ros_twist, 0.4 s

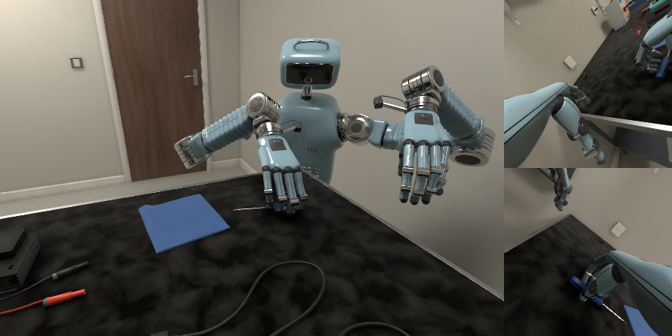R 584 60 17, 0 0 -100, 83 56 0, 18, tips 16 71 128, 25 105 128, 6 106 127, -11 101 123, -27 100 106. L 520 296 85, 0 0 -100, -100 0 0, 108, tips 16 -23 126, 25 -155 127, 6 -155 127, -11 -156 122, -28 -156 103. Camera 1134 183 334, -86 -33 -38, -36 93 1

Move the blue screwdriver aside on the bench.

right_twist: {linear: {x: -0.001, y: -0.002, z: 0.012}, angular: {x: 0.00, y: 0.00, z: 0.00}}
right_gripper: {position: 0.000}
right_thumb: {thumb_x: 0.002, thumb_y: 0.036, thumb_z: -0.013}
right_index: {index_x: -0.003, index_y: -0.018, index_z: -0.006}
right_middle: {middle_x: 0.000, middle_y: -0.011, middle_z: -0.003}
right_ring: {ring_x: 0.000, ring_y: -0.004, ring_z: -0.002}
right_little: {little_x: 0.000, little_y: 0.000, little_z: 0.000}
left_twist: {linear: {x: 0.000, y: 0.000, z: 0.000}, angular: {x: 0.00, y: 0.00, z: 0.00}}
left_gripper: {position: 0.108}
left_thumb: {thumb_x: 0.000, thumb_y: 0.000, thumb_z: 0.000}
left_index: {index_x: 0.000, index_y: 0.000, index_z: 0.000}
left_middle: {middle_x: 0.000, middle_y: 0.000, middle_z: 0.000}
left_ring: {ring_x: 0.000, ring_y: 0.000, ring_z: 0.000}
left_little: {little_x: 0.000, little_y: 0.000, little_z: 0.000}
